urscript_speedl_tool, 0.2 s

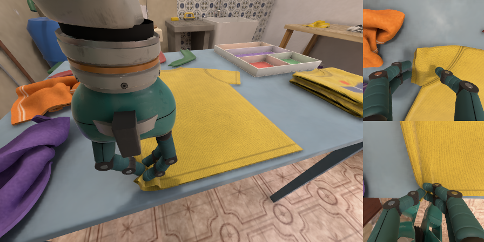R -60 190 97, -9 100 -2, 96 9 27, 0, tips 0 -5 141, 12 6 144, -12 6 144. L -234 168 397, 0 100 0, 72 0 69, 48, tips 0 33 145, 12 -32 147, -12 -32 147. Base. Head 14 43. Camera 227, 0 68 73, 100 0 0

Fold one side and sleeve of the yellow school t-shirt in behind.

speedl(in_tool([0.000, 0.000, 0.000, 0.00, 0.00, 0.00]), a=5) # right
rq_move(255) # right
set_thumb([0.000, 0.000, 0.000]) # right
set_index([0.000, 0.000, 0.000]) # right
set_middle([0.000, 0.000, 0.000]) # right
speedl(in_tool([-0.011, -0.022, 0.061, -0.04, -0.01, 0.04]), a=5) # left
rq_move(182) # left
set_thumb([0.000, -0.018, -0.002]) # left
set_index([0.000, 0.012, -0.002]) # left
set_middle([0.000, 0.011, -0.002]) # left
set_base([0.000, 0.000, 0.00])
set_head([0.00, 0.00])
